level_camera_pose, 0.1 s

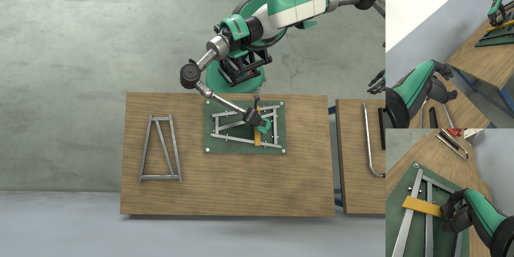R 361 1118 159, -3 100 -1, 97 3 -25, 58, tips 15 10 125, 23 83 126, 6 83 126, -10 40 66, -21 39 59. L 922 1029 342, -19 91 -38, 41 42 81, 36, tips 15 -21 124, 23 -72 126, 6 -73 126, -10 -41 66, -21 -40 59. Base. Camera 1200, 0 99 12, 100 0 0
R590780290497600499597503475058t500500500i500500500m500500500r500500500l500500500 L730757335481591462541542581036t500500500i500500500m500500500r500500500l500500500 B500500500

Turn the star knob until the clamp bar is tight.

R590780290498600500598502520058t499500500r500500499l500500499 L730758335481591462541542581036l500500499
